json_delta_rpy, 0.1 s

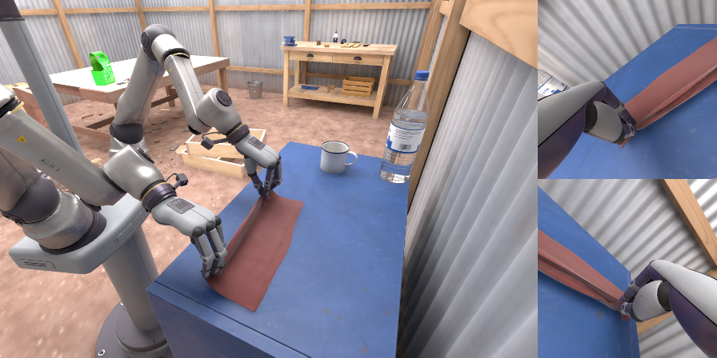R 506 -323 44, 30 -29 -91, 86 -33 39, 0, tips 16 44 137, 23 58 139, 5 57 138, -12 53 134. L 571 -71 44, 8 -2 -100, -96 27 -8, 0, tips 17 -42 138, 23 -56 138, 5 -54 137, -12 -53 134. Camera 658 -655 463, -11 83 -54, 99 12 -2

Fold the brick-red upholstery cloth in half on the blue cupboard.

{"right": {"position": {"x": -5.3, "y": 1.2, "z": -4.6}, "rotation": {"roll": 0.9, "pitch": 1.5, "yaw": 0.7}}, "left": {"position": {"x": -6.1, "y": 1.1, "z": -4.7}, "rotation": {"roll": 0.2, "pitch": 0.9, "yaw": -0.1}}}
